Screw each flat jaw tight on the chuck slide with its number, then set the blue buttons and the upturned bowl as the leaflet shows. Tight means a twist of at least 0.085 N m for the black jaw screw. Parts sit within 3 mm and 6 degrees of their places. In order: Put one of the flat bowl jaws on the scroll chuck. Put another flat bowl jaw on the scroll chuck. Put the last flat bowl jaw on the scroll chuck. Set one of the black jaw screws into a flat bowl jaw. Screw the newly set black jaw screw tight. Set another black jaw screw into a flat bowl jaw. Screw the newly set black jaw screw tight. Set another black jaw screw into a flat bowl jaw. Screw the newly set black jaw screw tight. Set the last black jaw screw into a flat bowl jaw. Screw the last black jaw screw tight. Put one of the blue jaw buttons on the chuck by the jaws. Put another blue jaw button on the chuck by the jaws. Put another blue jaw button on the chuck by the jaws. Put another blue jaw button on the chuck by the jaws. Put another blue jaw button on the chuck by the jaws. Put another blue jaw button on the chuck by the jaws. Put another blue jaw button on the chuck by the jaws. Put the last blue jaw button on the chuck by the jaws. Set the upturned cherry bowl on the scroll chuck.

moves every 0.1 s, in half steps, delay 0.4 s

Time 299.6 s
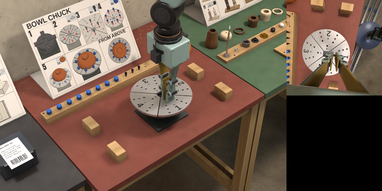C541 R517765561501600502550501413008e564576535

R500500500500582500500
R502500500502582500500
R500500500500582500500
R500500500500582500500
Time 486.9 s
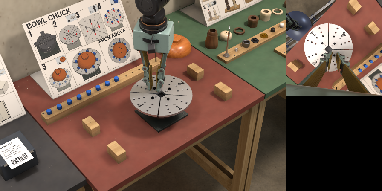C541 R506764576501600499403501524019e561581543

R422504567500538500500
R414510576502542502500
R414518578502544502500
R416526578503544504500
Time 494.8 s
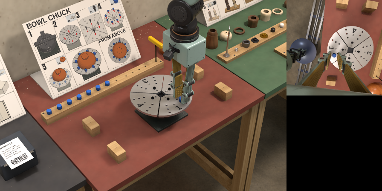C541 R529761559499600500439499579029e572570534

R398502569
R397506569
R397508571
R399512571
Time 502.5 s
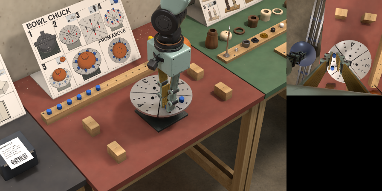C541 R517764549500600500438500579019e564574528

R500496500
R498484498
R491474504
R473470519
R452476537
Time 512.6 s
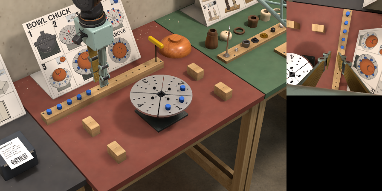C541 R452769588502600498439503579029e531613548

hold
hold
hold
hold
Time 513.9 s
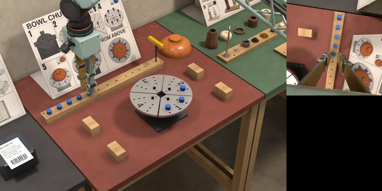C541 R445778589500600499438500579029e527620550

hold
hold
R502498500
R502482500
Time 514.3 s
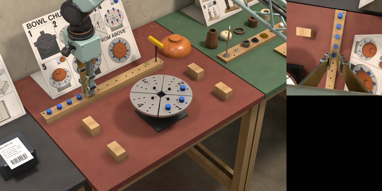C541 R445780589500600499439500579017e527621550

R507464495
R525448481
R547442467
R573442453
R589446441
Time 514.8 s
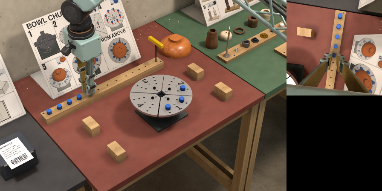C541 R445776589499600500439500579017e528618549

R596456436
R596464434
R594472435
R594474433
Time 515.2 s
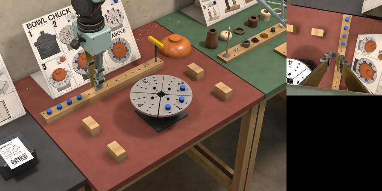C541 R459765580497600501439498579017e539600542

R596478432
R596484432
R591498439
R580510447
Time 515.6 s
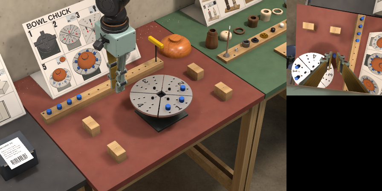C541 R479758566497600501439498579017e551585534

R556520464
R531522480
R511518492
hold
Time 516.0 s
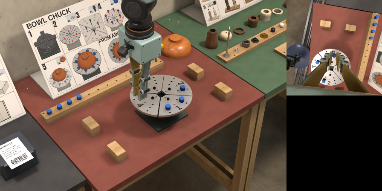C541 R498757554498600501439498579017e560576527

hold
hold
hold
hold
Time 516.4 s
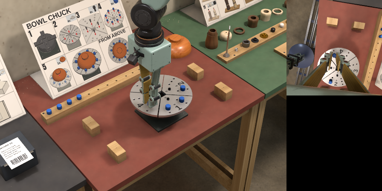C541 R502761551500600499439500579017e559576527

hold
R500502502
R498506502
R498510502
R500510502
R500510500
R500512500
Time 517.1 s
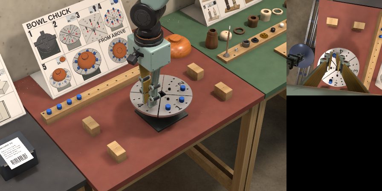C541 R502761551500600499439500579017e559577527

R500510500
R500504500
hold
hold
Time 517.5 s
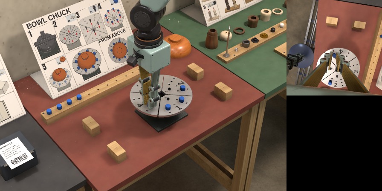C541 R502763551500600499439500579017e558578528

R500502500500500500515
R500502500500500500512
hold
hold
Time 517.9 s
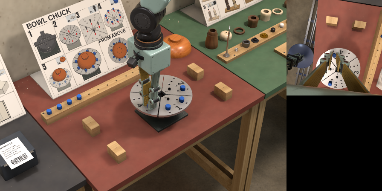C541 R502764551500600499439500579017e557578528

R498492500
R496476501
R483468507
R463470519
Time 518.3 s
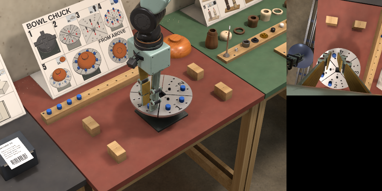C541 R502764551500600499439500579029e557578528

R433484534
R403498548
R388514554
R386524557
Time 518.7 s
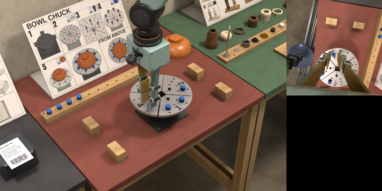C541 R500759552499600500439500579029e559577527

R388526556
R389530558
R388536556
R388540554
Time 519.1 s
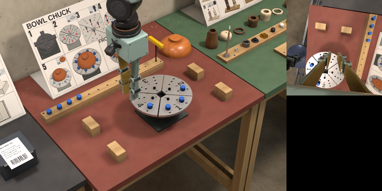C541 R479759562501600499439502579029e548588533

R393542551
R403544550
R426540542
R450534527
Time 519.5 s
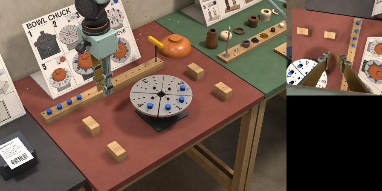C541 R456765573502600498439503579029e533606540

R474522515
R489512506
hold
hold
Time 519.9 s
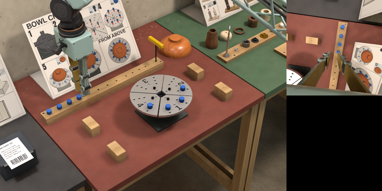C541 R438773582503600498439503579029e524622545

hold
hold
hold
hold
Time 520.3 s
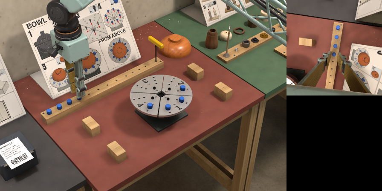C541 R436776583500600499439501579029e523622545

R502510500
R502518502
R500524502
R500520500500500500482
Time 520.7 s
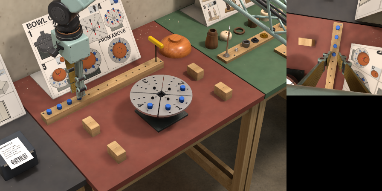C541 R436775583500600499439500579029e523622545

R500512500
R500506500
hold
hold
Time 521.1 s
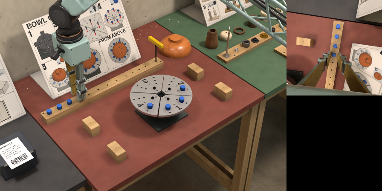C541 R436779583500600499439500579029e522624546

hold
hold
hold
R500498500
R500482500
